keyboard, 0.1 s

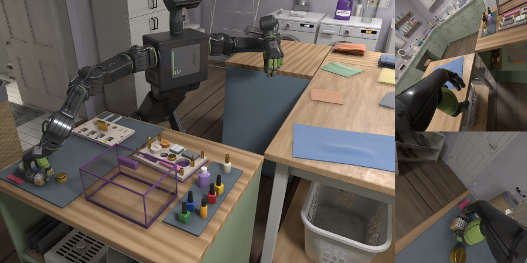R -511 666 840, 0 100 0, -99 0 16, 23, tips 15 28 124, 23 66 125, 6 66 125, -9 41 57, -21 41 52. L 325 494 1398, 0 100 -1, -18 1 98, 32, tips 15 -23 124, 24 -70 125, 7 -70 125, -10 -41 66, -21 -39 60. Base. Camera 698, 0 50 87, 100 -1 0

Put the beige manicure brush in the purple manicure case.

R> d1 r9 w1 x15
